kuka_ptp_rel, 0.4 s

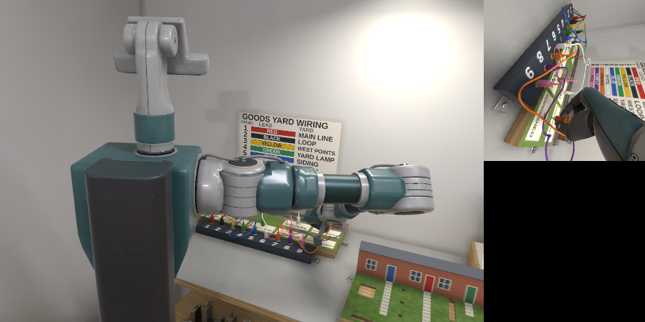R joints 90 84 -122 103 13 -12 17, 541 -425 80, 55 -45 -71, 63 78 0, 0, tips 17 36 124, 16 58 125, 6 45 63, -11 43 56, -22 42 51. Torso joints 727. Camera -616 -199 675, 95 4 -30, 5 -100 2

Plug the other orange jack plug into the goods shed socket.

PTP_REL {A1 -11.45, A2 -0.60, A3 8.73, A4 0.19, A5 -19.62, A6 -2.37, A7 16.33}
GRIP(0.6)
SET_thumb({thumb_x -0.7, thumb_y -2.9, thumb_z 1.5})
SET_index({index_x 0.1, index_y 2.7, index_z 1.8})
